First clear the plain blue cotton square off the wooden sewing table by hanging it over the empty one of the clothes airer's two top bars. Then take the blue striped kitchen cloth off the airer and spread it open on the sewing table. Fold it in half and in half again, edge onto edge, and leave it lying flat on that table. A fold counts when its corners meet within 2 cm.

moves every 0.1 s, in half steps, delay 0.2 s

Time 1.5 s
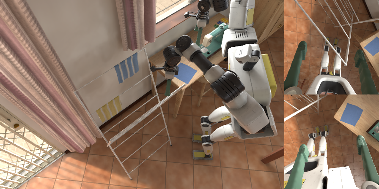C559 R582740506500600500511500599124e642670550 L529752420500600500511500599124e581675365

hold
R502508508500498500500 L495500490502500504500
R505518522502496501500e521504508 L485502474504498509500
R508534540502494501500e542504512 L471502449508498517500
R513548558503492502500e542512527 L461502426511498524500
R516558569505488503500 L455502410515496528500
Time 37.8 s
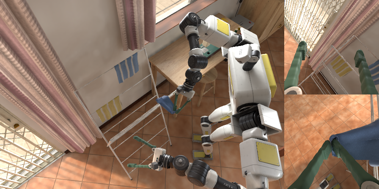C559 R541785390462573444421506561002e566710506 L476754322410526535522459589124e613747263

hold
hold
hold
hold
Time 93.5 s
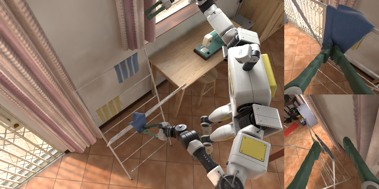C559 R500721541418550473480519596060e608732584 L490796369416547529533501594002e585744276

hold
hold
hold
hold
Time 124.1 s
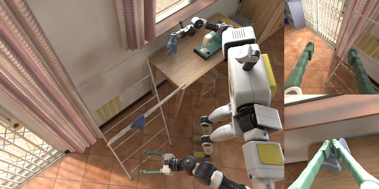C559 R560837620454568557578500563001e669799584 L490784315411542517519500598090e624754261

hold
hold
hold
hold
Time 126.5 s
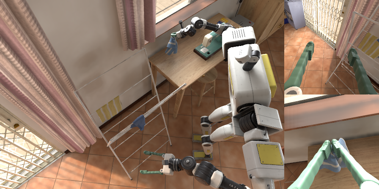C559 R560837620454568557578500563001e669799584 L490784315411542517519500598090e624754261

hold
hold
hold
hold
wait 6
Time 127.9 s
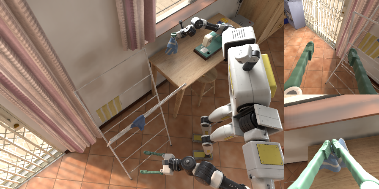C559 R560836620454568557578500563001e669799584 L490784315411542517519500598090e624754261

hold
hold
hold
hold
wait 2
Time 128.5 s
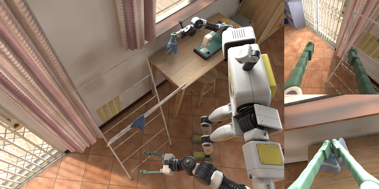C559 R560836620454568557578500563001e669799584 L490784315411542517519500598090e624754261

hold
hold
hold
hold
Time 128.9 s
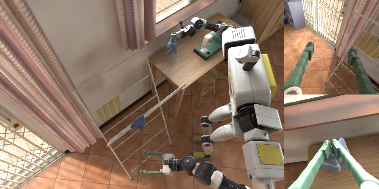C559 R560837620454568557578500563001e669799584 L490784315411542517519500598090e624754261

hold
hold
hold
hold
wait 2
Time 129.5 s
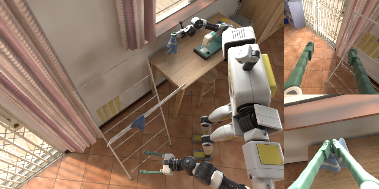C559 R560837620454568557578500563001e669799584 L490784315411542517519500598090e624754261

hold
hold
hold
hold
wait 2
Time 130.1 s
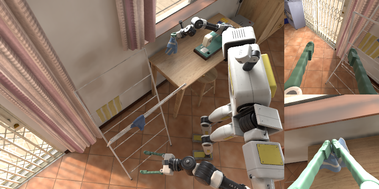C559 R560837620454568557578500563001e669799584 L490784315411542517519500598090e624754261

hold
hold
hold
hold
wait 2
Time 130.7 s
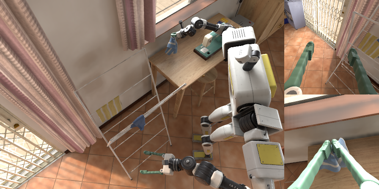C559 R560837620454568557578500563001e669799584 L490784315411542517519500598090e624754261

hold
hold
hold
hold
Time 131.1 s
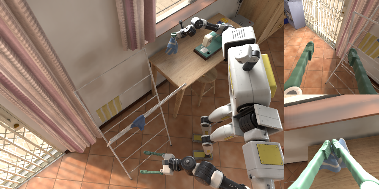C559 R560837620454568557578500563001e669799584 L490784315411542517519500598090e624754261

hold
hold
hold
hold
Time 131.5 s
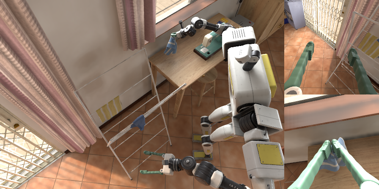C559 R560837620454568557578500563001e669799584 L490784315411542517519500598090e624754261

hold
hold
hold
hold
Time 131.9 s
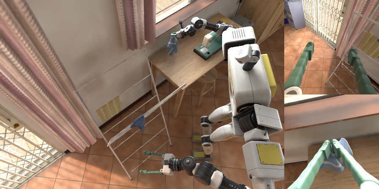C559 R560837620454568557578500563001e669799584 L490784315411542517519500598090e624754261

hold
hold
hold
hold
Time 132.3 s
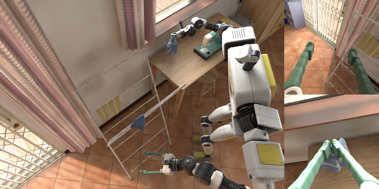C559 R560836620454568557578500563001e669799584 L490784315411542517519500598090e624754261

hold
hold
hold
hold
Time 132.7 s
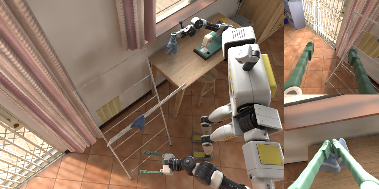C559 R560837620454568557578500563001e669799584 L490784315411542517519500598090e624754261

hold
hold
hold
hold
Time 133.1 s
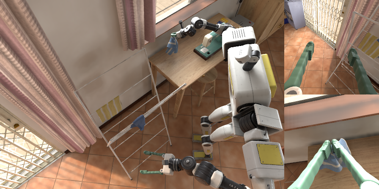C559 R560837620454568557578500563001e669799584 L490784315411542517519500598090e624754261

hold
hold
hold
hold
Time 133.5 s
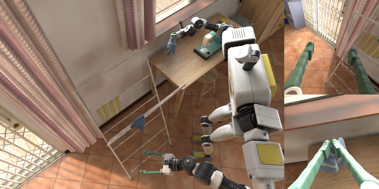C559 R560836620454568557578500563001e669799584 L490784315411542517519500598090e624754261

hold
hold
hold
hold
